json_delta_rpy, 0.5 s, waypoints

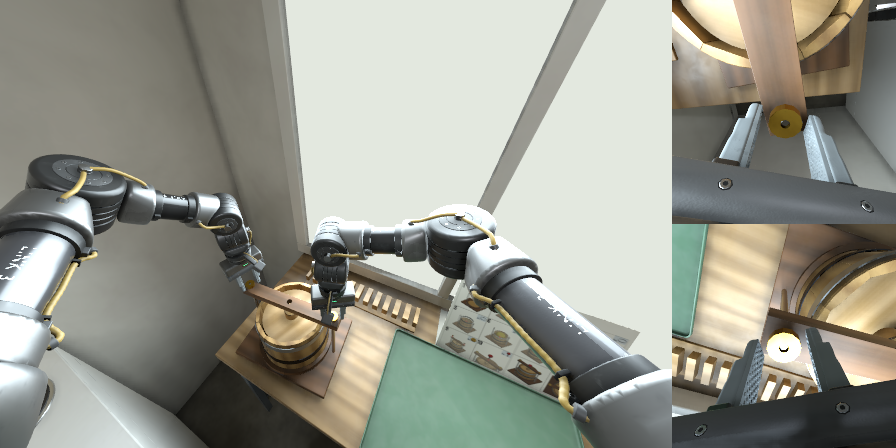R 477 48 256, -1 0 -100, -20 98 0, 40. L 564 330 258, 0 0 -100, -76 66 0, 40. Base. Camera 136 8 861, 78 7 -62, 9 -100 0

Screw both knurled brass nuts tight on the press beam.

{"right": {"position": {"x": -0.6, "y": -0.1, "z": 0.0}, "rotation": {"roll": 0.2, "pitch": -0.1, "yaw": 47.7}}, "left": {"position": {"x": -0.6, "y": 2.1, "z": -0.4}, "rotation": {"roll": 0.0, "pitch": 0.0, "yaw": 47.1}}}
